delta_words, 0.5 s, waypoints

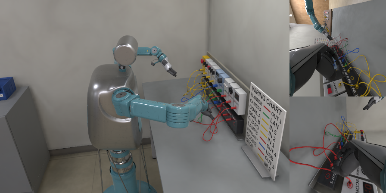R 318 787 1289, 66 75 6, -8 0 100, 5, tips 18 32 105, 19 60 106, 7 43 73. L 160 694 1729, 66 75 6, -9 0 100, 11, tips 17 -28 107, 17 -66 108, 6 -43 75. Base. Camera 921, -4 44 90, 100 9 0

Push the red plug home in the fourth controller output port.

R right 71 down 53 away 48 tipaway 0 open 4t500498501i499504502m499500501 L up 1 tipaway 0 close 1t500501500i500500501m500500500 B500500500
